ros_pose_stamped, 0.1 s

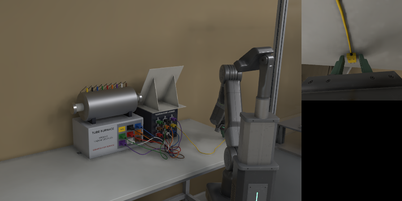R 605 -88 19, 40 -30 -87, 61 79 0, 39. Base. Camera -1397 473 781, 97 -3 -25, -3 -100 1
pose: {position: {x: 0.6051, y: -0.0883, z: 0.0185}, orientation: {x: 0.309, y: 0.915, z: -0.084, w: 0.244}}
gripper: {position: 0.0390}
base: {forward: 0.0000, left: 0.0000, turn_left: 0.000}

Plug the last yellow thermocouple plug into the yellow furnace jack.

pose: {position: {x: 0.6044, y: -0.0887, z: 0.0166}, orientation: {x: 0.309, y: 0.915, z: -0.084, w: 0.245}}
base: {forward: -0.0001, left: 0.0000, turn_left: 0.000}
